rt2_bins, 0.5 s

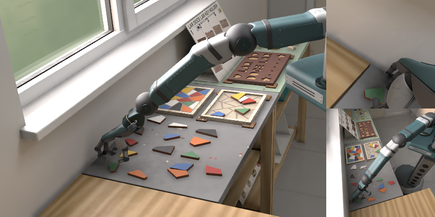R 306 737 24, -23 21 -95, 68 73 0, 28, tips 16 17 107, 16 77 108, 7 43 74. Base. Camera -1030 974 866, 85 -28 -44, -34 -94 -8

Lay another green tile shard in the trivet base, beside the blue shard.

0 128 128 121 100 96 184 209 127 128 128 128 127 128 127 128 128 128 128 128
